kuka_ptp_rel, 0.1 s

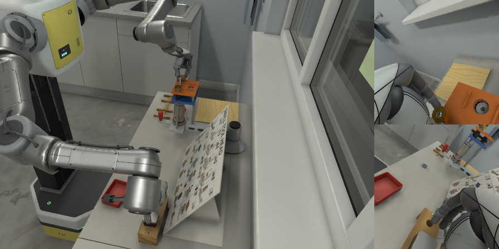R joints 40 59 -25 65 101 -94 -86, 618 -497 122, -1 -1 -100, -1 100 -1, 58, tips 13 14 134, 26 87 136, 7 88 136, -11 43 71. L joints 98 33 -89 112 82 -107 157, 595 42 288, 0 0 -100, -50 -87 0, 14, tips 15 -30 134, 17 -71 136, 7 -49 68, -11 -47 60. Torso joints 727. Base. Camera 779 -954 816, -12 78 -61, 98 19 5

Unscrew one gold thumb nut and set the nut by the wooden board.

R: PTP_REL {A1 0.01, A2 0.04, A3 0.01, A4 0.11, A5 0.02, A6 -0.02, A7 0.10}
L: PTP_REL {A1 1.26, A2 1.57, A3 -2.27, A4 2.57, A5 -3.07, A6 3.91, A7 -4.72}
L: GRIP(15.2)
L: SET_thumb({thumb_x -0.4, thumb_y 2.6, thumb_z -0.2})
L: SET_index({index_x 0.0, index_y -1.8, index_z 0.0})
